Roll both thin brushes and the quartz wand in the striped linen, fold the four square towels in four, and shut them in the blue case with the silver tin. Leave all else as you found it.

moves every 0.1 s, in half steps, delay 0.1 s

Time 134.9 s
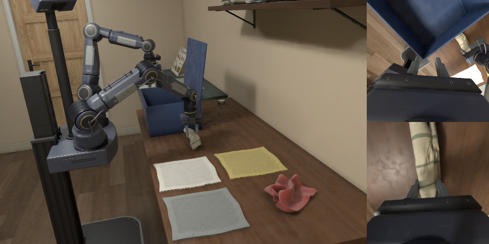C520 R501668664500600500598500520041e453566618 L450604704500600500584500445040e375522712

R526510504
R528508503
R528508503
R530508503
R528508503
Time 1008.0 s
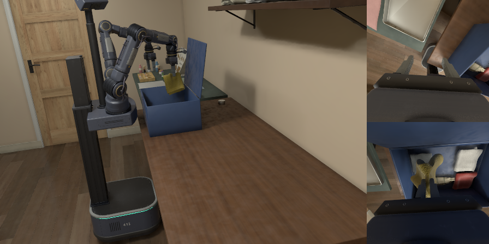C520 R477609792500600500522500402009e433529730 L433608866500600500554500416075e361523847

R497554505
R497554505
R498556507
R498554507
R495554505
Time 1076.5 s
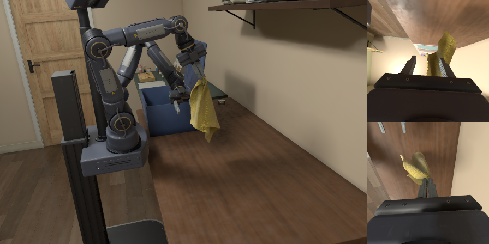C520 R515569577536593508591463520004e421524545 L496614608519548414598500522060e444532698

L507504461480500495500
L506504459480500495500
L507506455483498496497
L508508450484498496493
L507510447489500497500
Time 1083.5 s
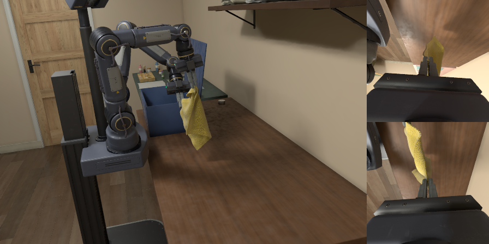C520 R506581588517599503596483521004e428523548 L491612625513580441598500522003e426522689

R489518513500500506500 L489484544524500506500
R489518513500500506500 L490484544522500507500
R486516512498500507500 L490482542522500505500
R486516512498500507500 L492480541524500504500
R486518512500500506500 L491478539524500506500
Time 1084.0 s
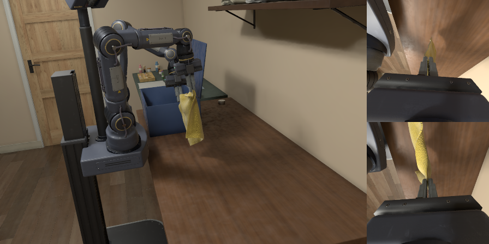C520 R504586592511599502597489521004e431523549 L489608636509591459598500522003e419521689

R489518513500500506500 L493478537522500507500
R491518513498500507500 L494480534522502505500
R489518513498500507500 L492478535524502504500
R488518511500500506500 L492478535524500506500
R488518511499500504500 L493476531524500506500
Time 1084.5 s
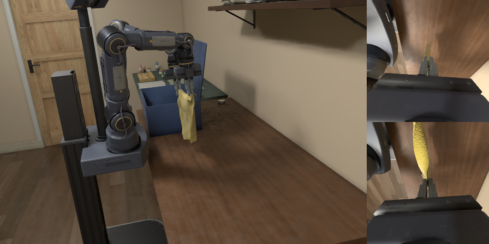C520 R502592595505600501598495522004e434523551 L488603646505598479598500521003e417520688

R490516511499500504500 L497478528522500505500
R490514509499500504500 L498478523520500505500
R492512508499500504500 L497482519516500504500
R493510506499500504500 L496486516513500503500
R493506504 L497490511509500502500
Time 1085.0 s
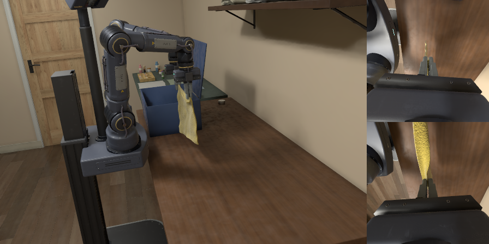C520 R500596597501600500598499522004e437523552 L487597652501600496598500521003e417520685

R494502501 L498494507504500501500
hold
hold
hold
hold
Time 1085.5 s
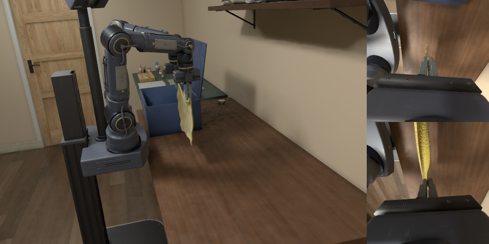C520 R499596598500600500598500522004e437523552 L487596653500600499598500521003e417520685

hold
hold
hold
hold
hold
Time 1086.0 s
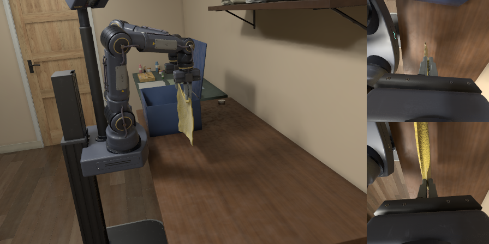C520 R499596598500600500598500521004e437523552 L487596653500600499598500521003e417520685

hold
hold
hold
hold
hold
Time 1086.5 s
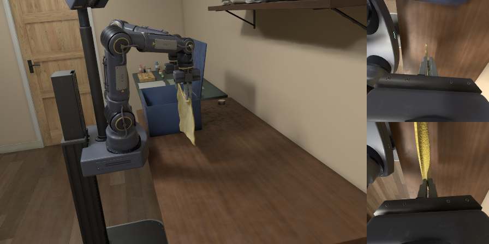C520 R499596598500600500598500521004e437523552 L487596653500600499598500521003e417520685

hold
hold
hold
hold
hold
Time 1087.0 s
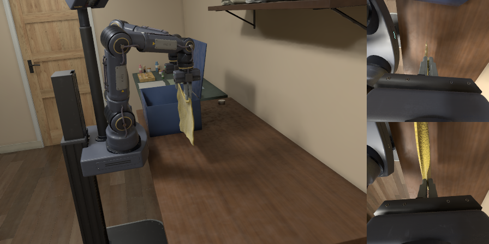C520 R499596598500600500598500521004e437523552 L487596653500600499598500521003e417520685

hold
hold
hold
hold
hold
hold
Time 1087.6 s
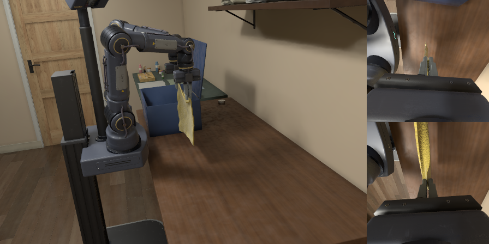C520 R499596598500600500598500521004e437523552 L487596653500600499598500521003e417520685

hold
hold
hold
R498508500 L498506500
R498516499 L496512501
R498526499 L496520499
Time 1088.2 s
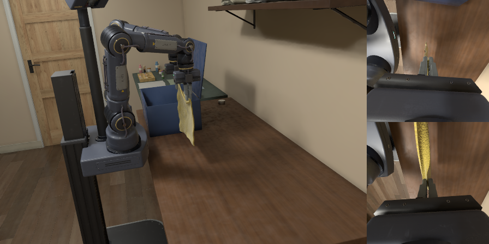C520 R499598598500600500598500522004e438523552 L487597653500600499598500521003e417520684

R496530499 L496524499
R496538499 L496532501
R498544499 L496538501502500500500
R498548500500498500500 L498542500
R500548500 L502542500
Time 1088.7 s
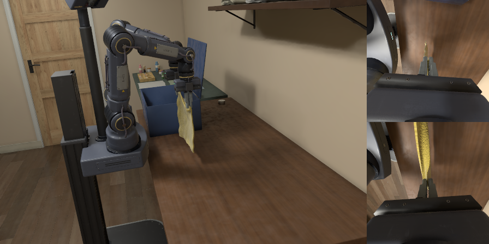C520 R499608598500600500598500522004e440523553 L487606653500600500598500521003e419520683

R504546501 L505540503
R509544502 L509538504
R513544503 L514538505
R517542504 L518536506
R520538505 L520534505
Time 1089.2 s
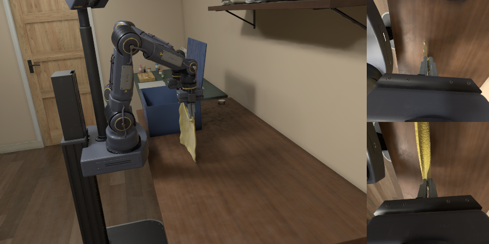C520 R502620598500600500597500522004e446524555 L490617654500600500598500521003e425521680

R522532507499500502500 L522532507499498502500
R526530506 L524530506
R528528505499500502500 L527528508499500502500
R528528505499500502500 L527528508
R529526507499500502500 L529526509499500502500
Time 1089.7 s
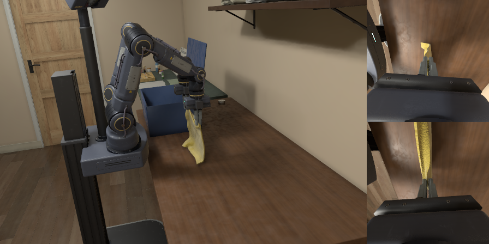C520 R509629600498600500597502522004e457526560 L497625655498600500598502522003e434524676

R529526507499500504500 L529526509499500504500
R529526507 L531526509499500504500
R529528507499500502500 L531526509499500504500
R531526507499500502500 L529524509
R531524509499500502500 L531524509499500502500
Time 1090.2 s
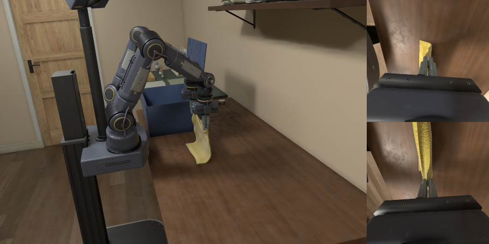C520 R517636602495600499597505522004e467531564 L505633657494600499597506522003e444529674

R531522509499500502500 L531522509499500502500
R533522508499500502500 L533522508
R533522508499500502500 L533520508500500502500
R533522508499500502500 L534520510499500502500
R533520508 L534520510499500502500
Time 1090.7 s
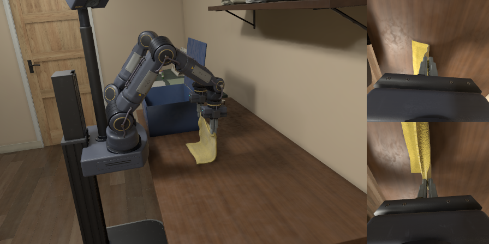C520 R526642604492600498597508522004e477537568 L514639659492600499597508521003e454535672

R533518508500500502500 L535520510
R533518508 L535518510500500502500
R535518508 L534516510
R537516509498500500500 L535516510
R537514509 L535514510
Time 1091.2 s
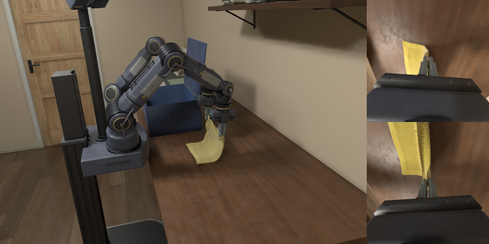C520 R536648606491600499597509522004e485544572 L524644661490600499597510522003e463543672

R537512509500500498500 L538512511500500498500
R537512509 L538510511
R537510509 L537510509501500496500
R533508508500500498500 L533508508
R528506505501500496500 L527506508
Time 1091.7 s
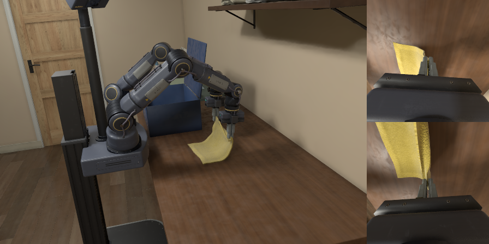C520 R546651608491600499597509522004e492552575 L534648663492600499597508522003e469551672

R520504505 L520504507500500498500
R514502505 L514502505
R505500503 L505500503
hold
hold
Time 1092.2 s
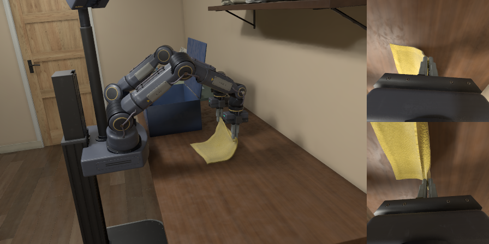C520 R551652609493600499597507522004e494555577 L538649664493600499597507522003e472555672

R498498499
hold
R496498499500498498500 L494498500501500498500
R491498498499498496500 L489496499501498496500
R489496497500498492500 L485494498500498494500
R486496495501498489500 L481496497502498491500
R484496494503498487500 L474496494503498487500
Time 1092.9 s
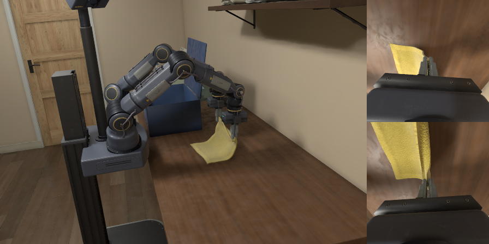C520 R550652609496600499597504523004e493553576 L537649664496600499597504522003e470552672

R480498495503498487500 L469496493504498484500
R478498493502498485500 L467496494504498484500
R478500493502498485500 L467498494502496485500
R477502491502496485500 L467500492502496485500
R476502494502496485500 L469504491504496484500
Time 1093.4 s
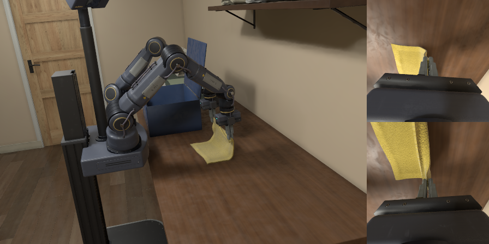C520 R545652607508600502597492525004e487546573 L530648662509600502597491525003e462543669

R473504492504498484500 L469506493504498484500
R471506493504498484500 L467508494504498484500
R473508492504498484500 L465510492505498486500
R473510490502498485500 L467512492505496486500
R473512490502498485500 L467514492504496484500
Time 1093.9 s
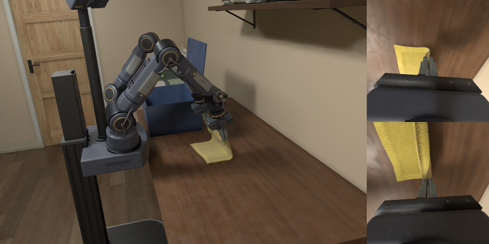C520 R539654606521598506594478526004e481540571 L522650660522597506594478526003e455537664

R471512491504498484500 L465516492506498484500
R471514493504498484500 L465518490506498484500
R471516491504498484500 L466522490504498484500
R471520491504498484500 L467526492504498484500
R471520493505498486500 L469526493504498484500
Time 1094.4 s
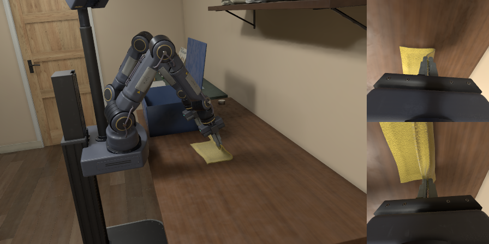C520 R531658603534593510590464527004e476536577 L513655657535593511589464527003e449536651

R469522493503498487500 L467526492504498484500
R471522493502500485500 L469528491505500486500
R473524492504500483500 L471530493505500486500
R473524492504500484500 L473530492505500486500
R477522491503500487500 L476526494503500489500
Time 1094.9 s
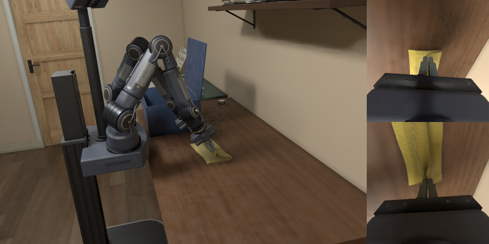C520 R524664602545588514584452526004e473538603 L506663655546587514583452526003e444542634

R482520494503500489500 L480522495504500491500
R484516496502500491500 L485516498502500493500
R489510497500500494500 L489512499502500493500
R494504500
hold
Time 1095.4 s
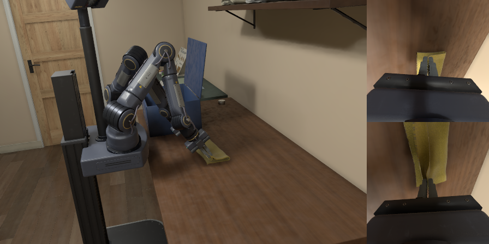C520 R520669600553583516579445525003e475547616 L502668654553583517579444525003e441550621

hold
R496502499 L496502501
R494504500502500500500 L496506499
R492508500 L496510501
R492510500 L498510500498500500500
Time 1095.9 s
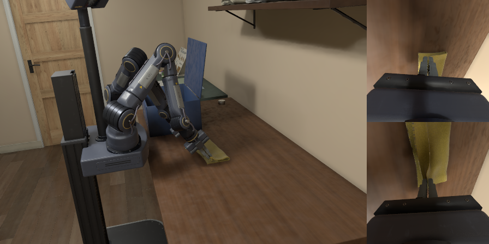C520 R519670600553583517579444525003e475548617 L501670654554583517579444525003e441552620

R494508500 L498508500
R496504499 L498506500
R496502499501498498500
hold
hold
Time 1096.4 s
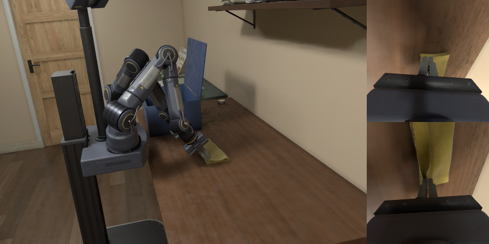C520 R518672600554583517579444525003e477551618 L501672654553583516579444525003e443553620

hold
hold
hold
R500498502
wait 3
R498496500500500500514 L498498500500500500515
R498496500500500500510 L498496500500500500511
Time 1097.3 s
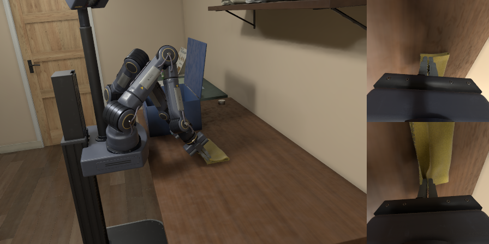C520 R518672600554583518579444525003e477551618 L501672654553583516579444525003e443553620

R498496500
R498496500500500500511 L500496500500500500512
L500496500
hold
R498498499 L498496500
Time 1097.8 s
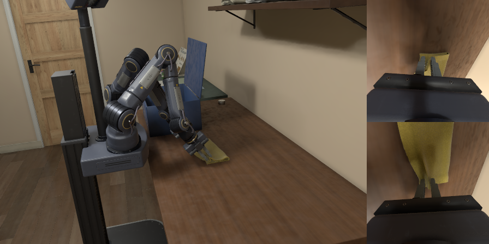C520 R518671600553583518579444525013e477550617 L501671654553583516580445525014e443552621

hold
hold
L498500500
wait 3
R496494501500500498504 L491490498501500498505
R492488500 L484478496501500498508
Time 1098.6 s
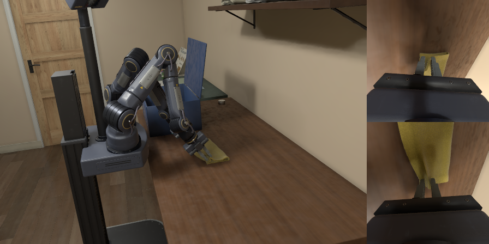C520 R518671600553583518579444525014e477550617 L501671654553583516579445525015e443552621

R485480498498502500500 L479464491500500502500
R482476494498502500507 L479456489498500507516
R481468490499500502500 L485448483496498516500
R482464488498500507503 L493446479493500522507
R483462484497500511500 L500446477490500527500
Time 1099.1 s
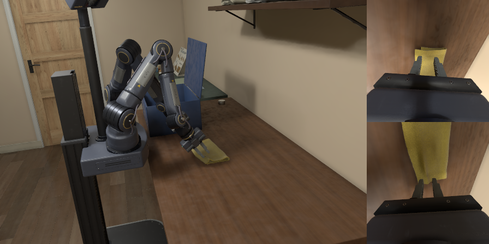C520 R514665598553583516580445525025e472544615 L497660650547587515583451526037e435542626

R485464483495500512500 L505450478492504527504e510448596
R489466480495500514500 L510460481496512524500e517466582
R491468480495500514503 L513474484498518517500
R492470477496502516500 L514484484501524512500
R492472477496502516500 L515492488502528508503
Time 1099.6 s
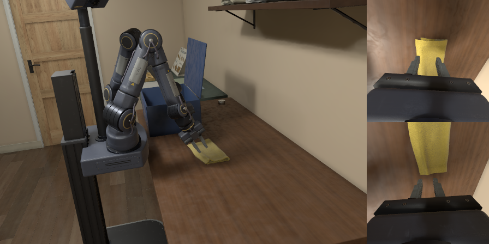C520 R511656593542590513585456527027e464530595 L499650645529595508593470519042e437531647

R494470477495504514500 L516496490501528506500
R496466474497506513503 L514496490501528506500
R494468475497508511500 L512496489503528505500
R491470473499510511500 L514496488503528505503
R489476480499510511500 L514496490501528506500
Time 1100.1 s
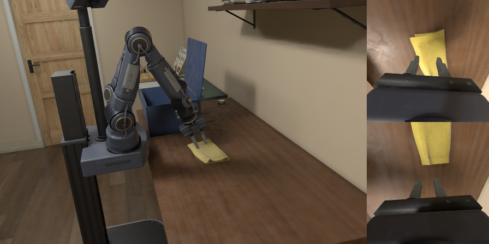C520 R510648586532594508591467524030e457526562 L503649642525597504597475494048e442531654

R491476480500512508500 L515496492501528506500
R491476480500512508500 L512496491501528506500
R490478478500514508503 L512496491503528503503
R492478477500514508500 L514496490503530503500
R492476477500514508500 L514496490503530505500
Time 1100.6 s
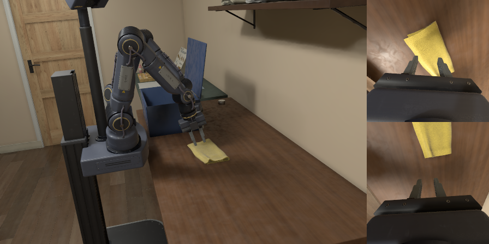C520 R508643580525597505596474513030e450525555 L508648639521598500593480468051e447532660

R492476477500514508500 L514496490501528506500
R492478477500514508500 L512496491501528506503
R493478479500512508500 L512496491503528505500
R491476480500512506500 L514496490503528505500
R490476478498514507500 L512496491501528506500
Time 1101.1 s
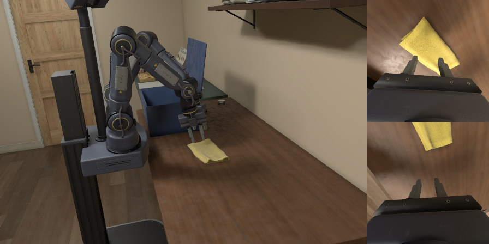C520 R507637574518598503598482501033e444524552 L512648636516599498582486445054e452535664

R490476478498514509503 L513494493501528506504
R490478478500514508500 L513496493503528505500
R492476477500514508504 L514496490503530505500
R492476477500514508500 L512496491503528505500
R491478480500512508500 L513494493501528506503
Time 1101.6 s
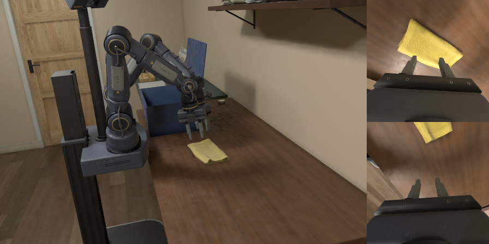C520 R505631568511599501599489489037e439524551 L516647633510600497565492425058e457539666

R490478478500512506500 L515496492501528506500
R493476479500514506500 L515496492503528505500
R493476479500514508500 L512496491503528505500
R491476480498512509505 L513494493501528506503
R491480482500512506500 L511496493501524504500
